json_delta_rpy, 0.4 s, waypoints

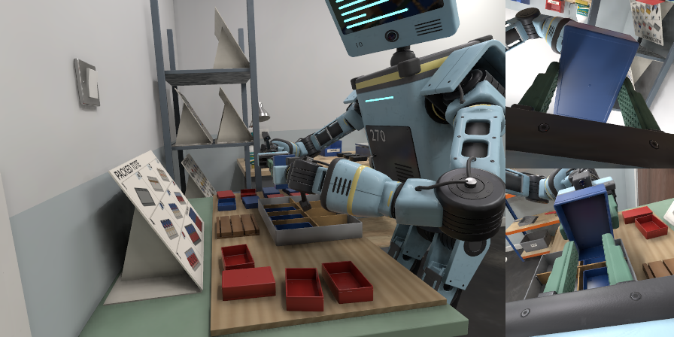R 442 -36 191, -3 100 -9, 100 3 -1, 29. L 438 40 184, 3 -99 -11, 100 3 1, 64. Base. Camera 610 909 344, -8 -98 -16, -99 9 -5

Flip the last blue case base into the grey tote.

{"right": {"position": {"x": 2.0, "y": 13.4, "z": 0.9}, "rotation": {"roll": 5.0, "pitch": -0.2, "yaw": 0.2}}, "left": {"position": {"x": 2.8, "y": -15.3, "z": 7.6}, "rotation": {"roll": -5.9, "pitch": 0.1, "yaw": 0.7}, "grip": 0.54}}
